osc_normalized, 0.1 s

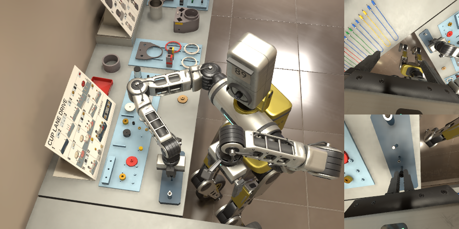R 354 -32 76, 0 0 -100, -80 60 0, 12. L 331 231 474, 0 0 -100, 0 -100 0, 110. Base. Camera 714 584 1482, -30 -50 -81, -85 52 -1

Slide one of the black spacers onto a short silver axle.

[0.001, -0.001, -0.014, 0.000, 0.000, 0.000, 0.99, 0.000, 0.000, 0.000, 0.000, 0.000, 0.000, -1.00, 0.000, 0.000, 0.000]
